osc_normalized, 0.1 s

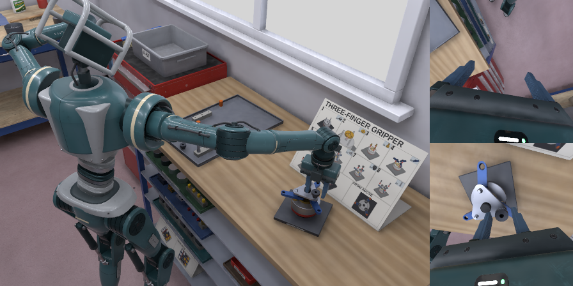R 204 -727 136, 1 0 -100, -6 -100 0, 42. L 331 248 287, 0 0 -100, -42 91 0, 110. Base. Camera -762 -862 1023, 71 37 -60, 45 -89 -1

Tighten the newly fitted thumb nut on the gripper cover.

[0.000, 0.000, 0.000, 0.000, 0.000, 0.000, 0.32, 0.000, 0.000, 0.000, 0.000, 0.000, 0.000, -1.00, 0.000, 0.000, 0.000]
